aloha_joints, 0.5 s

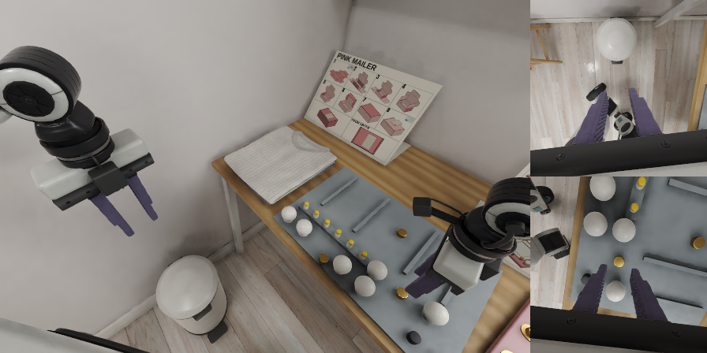R joints 80 60 -95 118 -101 80 1, 384 -252 96, -1 0 -100, 85 -52 -1, 40. L joints 101 77 -93 133 97 -94 -64, 319 303 224, 0 0 -100, 86 -51 0, 36. Torso joints 379. Base. Camera 148 19 589, 67 16 -73, 23 -97 0
[1.768, 1.351, -1.628, 2.325, 1.694, -1.639, -1.123, 0.28, 1.388, 1.039, -1.660, 2.065, -1.766, 1.401, 0.026, 0.31, 0.379, 0.000, 0.000, 0.000]

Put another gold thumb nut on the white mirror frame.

[1.767, 1.351, -1.629, 2.325, 1.694, -1.639, -1.123, 0.28, 1.277, 1.007, -1.706, 2.003, -1.884, 1.291, 0.037, 0.31, 0.379, 0.000, 0.000, 0.000]
